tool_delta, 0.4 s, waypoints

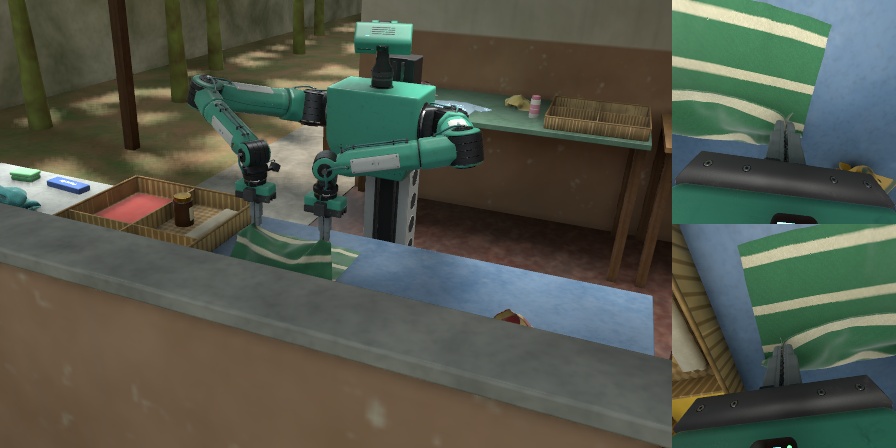R -215 787 1745, 0 100 0, 92 0 -40, 3. L -12 789 1656, 0 100 0, 92 0 -40, 3. Base. Camera 903, 1 41 91, 100 -2 0

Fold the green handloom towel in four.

R535500522500500500501 L534500522500500500501 B500500500
